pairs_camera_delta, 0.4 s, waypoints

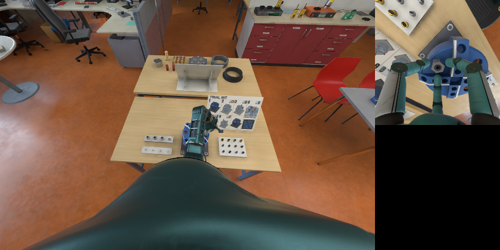R 134 43 862, 0 53 85, -98 18 -11, 39, tips 0 -27 152, 24 14 152, -24 14 152. Camera 962, 0 -53 -85

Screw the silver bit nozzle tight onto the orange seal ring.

position x=-1 y=+1 z=+1 rotation rx=+0.0 ry=-13.8 rz=-22.4 thumb thumb_x=+0 thumb_y=+0 thumb_z=+0 index index_x=+0 index_y=+0 index_z=+0 middle middle_x=+0 middle_y=+0 middle_z=+0
